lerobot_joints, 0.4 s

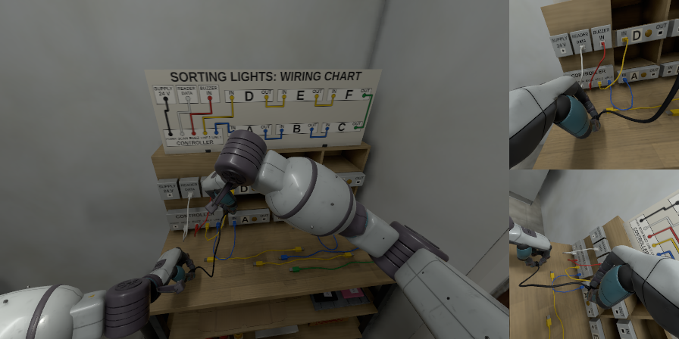R joints 76 21 -56 122 41 -100 20, 594 76 328, 26 -22 -94, 65 76 0, 0, tips 23 44 153, 26 70 155, 9 56 79. L joints 57 70 -79 134 0 -61 113, 547 218 85, 32 -32 -89, -92 -33 -21, 0, tips 21 -47 152, 25 -73 154, 8 -56 78. Torso joints 540. Base. Head 0 29. Camera 156 -1 696, 88 0 -48, 0 -100 0
{"right_j1.pos": 76.1, "right_j2.pos": 20.5, "right_j3.pos": -55.7, "right_j4.pos": 122.1, "right_j5.pos": 41.1, "right_j6.pos": -100.0, "right_j7.pos": 19.9, "right_grip.pos": 0, "right_thumb_x.pos": 23.1, "right_thumb_y.pos": 44.0, "right_thumb_z.pos": 153.2, "right_index_x.pos": 25.7, "right_index_y.pos": 70.3, "right_index_z.pos": 154.9, "right_middle_x.pos": 8.8, "right_middle_y.pos": 55.7, "right_middle_z.pos": 78.8, "left_j1.pos": 56.9, "left_j2.pos": 69.9, "left_j3.pos": -79.2, "left_j4.pos": 134.2, "left_j5.pos": 0.1, "left_j6.pos": -60.9, "left_j7.pos": 113.4, "left_grip.pos": 0, "left_thumb_x.pos": 21.1, "left_thumb_y.pos": -46.7, "left_thumb_z.pos": 152.5, "left_index_x.pos": 24.7, "left_index_y.pos": -72.8, "left_index_z.pos": 154.4, "left_middle_x.pos": 8.5, "left_middle_y.pos": -55.6, "left_middle_z.pos": 78.5, "t1.pos": 540.2, "forward.pos": 0.0, "left.pos": 0.0, "turn_left.pos": 0.0, "pan.pos": -0.1, "tilt.pos": 28.7}

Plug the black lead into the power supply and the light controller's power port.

{"right_j1.pos": 76.5, "right_j2.pos": 18.1, "right_j3.pos": -58.2, "right_j4.pos": 121.0, "right_j5.pos": 40.0, "right_j6.pos": -97.4, "right_j7.pos": 16.6, "right_grip.pos": 0, "right_thumb_x.pos": 26.2, "right_thumb_y.pos": 61.3, "right_thumb_z.pos": 147.8, "right_index_x.pos": 27.4, "right_index_y.pos": 53.4, "right_index_z.pos": 148.7, "right_middle_x.pos": 8.8, "right_middle_y.pos": 55.8, "right_middle_z.pos": 78.9, "left_j1.pos": 63.9, "left_j2.pos": 73.6, "left_j3.pos": -78.2, "left_j4.pos": 134.9, "left_j5.pos": 17.8, "left_j6.pos": -64.1, "left_j7.pos": 97.4, "left_grip.pos": 0, "left_thumb_x.pos": 25.5, "left_thumb_y.pos": -63.7, "left_thumb_z.pos": 146.5, "left_index_x.pos": 27.3, "left_index_y.pos": -55.9, "left_index_z.pos": 148.4, "left_middle_x.pos": 8.5, "left_middle_y.pos": -55.6, "left_middle_z.pos": 78.4, "t1.pos": 540.2, "forward.pos": 0.0, "left.pos": 0.0, "turn_left.pos": 0.0, "pan.pos": -0.1, "tilt.pos": 28.7}
